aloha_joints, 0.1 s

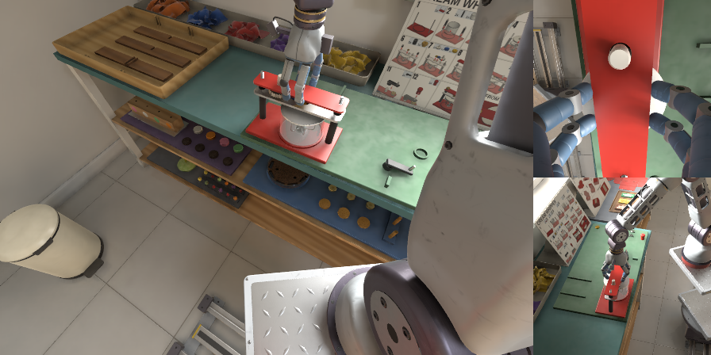R joints -7 22 110 0 48 40, 798 60 163, 0 0 -100, 83 -55 0, 53, tips 18 -35 146, 18 35 146, -18 35 147, -18 -35 146. Torso joints 355. Head -5 56. Camera 301 184 534, 55 -5 -83, -9 -100 0
[-0.120, 0.377, 1.923, 0.000, 0.842, 0.706, 0.42, 0.018, -0.035, 0.146, 0.018, 0.035, 0.146, -0.018, 0.035, 0.147, -0.018, -0.035, 0.146, 0.355, -0.086, 0.986]

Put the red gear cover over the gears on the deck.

[-0.120, 0.377, 1.922, 0.000, 0.843, 0.707, 0.43, 0.019, -0.036, 0.146, 0.018, 0.035, 0.146, -0.018, 0.035, 0.147, -0.018, -0.036, 0.146, 0.355, -0.085, 0.986]
